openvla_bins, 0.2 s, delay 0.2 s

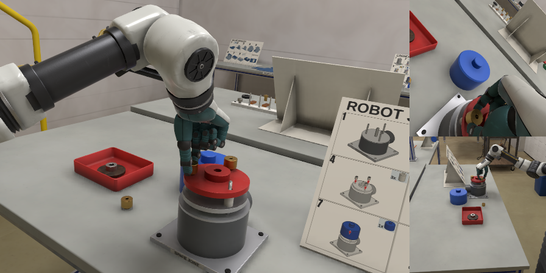R -24 47 570, -8 94 32, 32 -29 90, 9, tips 14 30 124, 15 63 125, 7 44 64, -10 41 57, -22 41 52. Base. Camera 387, 8 -94 -33

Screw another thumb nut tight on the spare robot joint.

128 128 129 126 163 139 0 128 128 128 128 128 128 128 128 128 128 130 127 128 128 128 128 128 128
